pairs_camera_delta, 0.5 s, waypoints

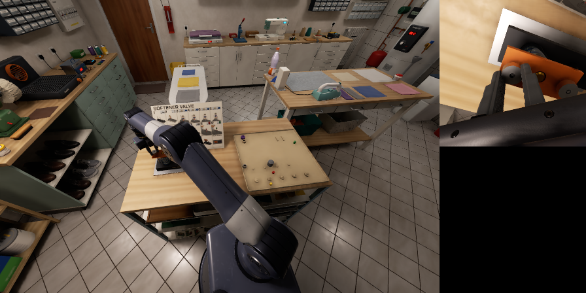R -351 26 781, 1 67 74, 70 -53 47, 24. Base. Head -8 49. Camera 754, 0 -66 -75

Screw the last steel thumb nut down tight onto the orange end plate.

position x=-1 y=-2 z=+2 rotation rx=+0.9 ry=+44.1 rz=+50.2 grip=-9 | base forward=+0 left=+0 turn_left=+0.0 | head pan=-0.1 tilt=+0.0
